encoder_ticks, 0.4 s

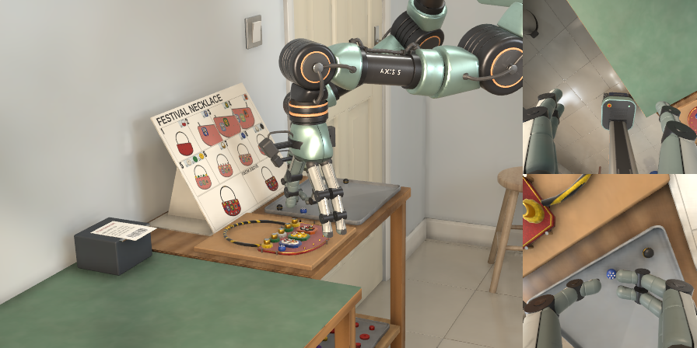R joints -12 34 77 36 -67 72, 326 -475 29, 0 0 -100, 17 -98 0, 18, tips 0 -19 129, 12 16 130, -12 16 130. L joints 41 -12 58 -9 -99 96, 614 134 243, 0 0 -100, 0 -100 0, 126, tips 0 75 145, 12 -74 147, -12 -74 147. Torso joints 945. Base. Camera 1195 1283 699, -38 -88 -29, -91 41 -4
1917,2434,2919,2461,1283,2867,18,0,-19,129,12,16,130,-12,16,130,2513,1917,2709,1948,917,3142,126,0,75,145,12,-74,147,-12,-74,147,945,0,0,2048

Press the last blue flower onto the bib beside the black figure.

1938,2414,2870,2448,1305,2842,17,0,-18,129,12,17,131,-12,16,131,2513,1917,2709,1948,917,3142,126,0,75,145,12,-74,147,-12,-74,147,945,0,0,2048
